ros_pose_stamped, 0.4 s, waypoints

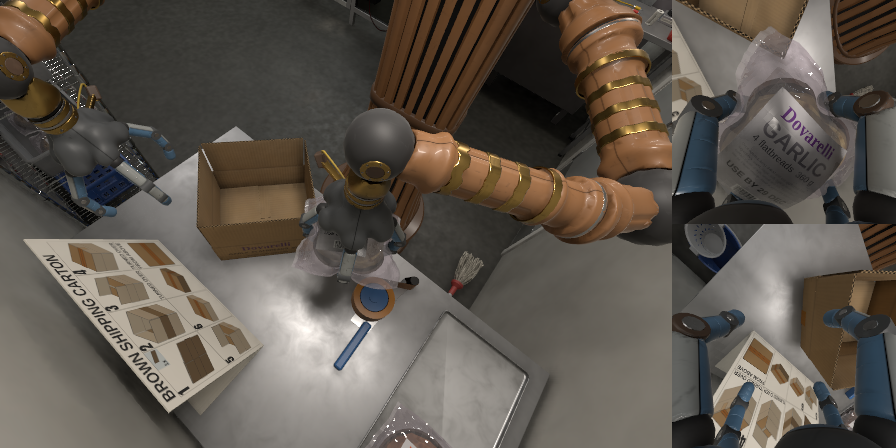R 805 -316 1116, -14 15 -98, 4 99 15, 149, tips 0 -84 179, 84 0 179, 0 84 179, -85 0 179. L 668 139 1150, 0 1 -100, -91 -41 -1, 119, tips 0 75 179, 66 -1 179, 0 -63 179, -71 -2 180. Base. Camera 904 208 1700, -41 -18 -89, -56 82 9
right_pose: {position: {x: 0.8047, y: -0.3163, z: 1.1161}, orientation: {x: -0.013, y: -0.995, z: -0.074, w: 0.073}}
right_gripper: {position: 0.1488}
right_thumb: {thumb_x: 0.0000, thumb_y: -0.0843, thumb_z: 0.1790}
right_index: {index_x: 0.0841, index_y: 0.0003, index_z: 0.1793}
right_middle: {middle_x: 0.0003, middle_y: 0.0840, middle_z: 0.1792}
right_ring: {ring_x: -0.0847, ring_y: -0.0001, ring_z: 0.1788}
left_pose: {position: {x: 0.6675, y: 0.1386, z: 1.1502}, orientation: {x: -0.839, y: 0.544, z: 0.001, w: 0.004}}
left_gripper: {position: 0.1185}
left_thumb: {thumb_x: 0.0000, thumb_y: 0.0748, thumb_z: 0.1791}
left_index: {index_x: 0.0659, index_y: -0.0012, index_z: 0.1794}
left_middle: {middle_x: -0.0002, middle_y: -0.0633, middle_z: 0.1792}
left_ring: {ring_x: -0.0712, ring_y: -0.0015, ring_z: 0.1799}
base: {forward: 0.0000, left: 0.0000, turn_left: 0.000}

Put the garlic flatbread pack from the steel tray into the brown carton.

right_pose: {position: {x: 0.8046, y: -0.3163, z: 1.1161}, orientation: {x: -0.013, y: -0.995, z: -0.073, w: 0.072}}
right_gripper: {position: 0.1492}
right_thumb: {thumb_x: 0.0000, thumb_y: -0.0845, thumb_z: 0.1790}
right_index: {index_x: 0.0837, index_y: 0.0003, index_z: 0.1792}
right_middle: {middle_x: 0.0003, middle_y: 0.0837, middle_z: 0.1790}
right_ring: {ring_x: -0.0850, ring_y: -0.0001, ring_z: 0.1787}
left_pose: {position: {x: 0.6577, y: 0.0481, z: 1.1508}, orientation: {x: -0.868, y: 0.496, z: 0.001, w: 0.000}}
left_gripper: {position: 0.1035}
left_thumb: {thumb_x: 0.0000, thumb_y: 0.0629, thumb_z: 0.1785}
left_index: {index_x: 0.0537, index_y: -0.0003, index_z: 0.1784}
left_middle: {middle_x: -0.0004, middle_y: -0.0541, middle_z: 0.1784}
left_ring: {ring_x: -0.0562, ring_y: 0.0001, ring_z: 0.1781}
base: {forward: -0.0001, left: 0.0000, turn_left: -0.001}
